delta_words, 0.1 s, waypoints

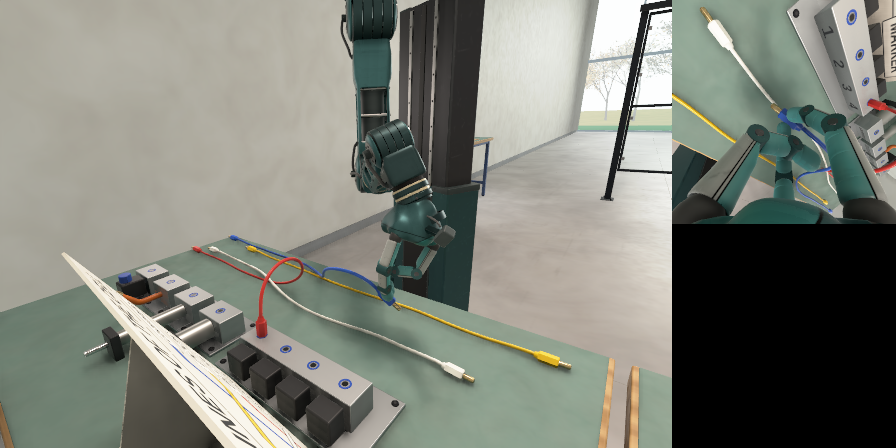R 84 284 509, -29 95 -15, -93 -24 28, 20, tips 0 29 105, 11 7 152, -11 7 152. Base. Camera 387, -1 30 95, 100 4 0

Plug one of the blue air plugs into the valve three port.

R left 43 up 5 near 23 tipaway 4 ccw 6 tipleft 14 close 14t500500500i486492491m513492492 B501500500
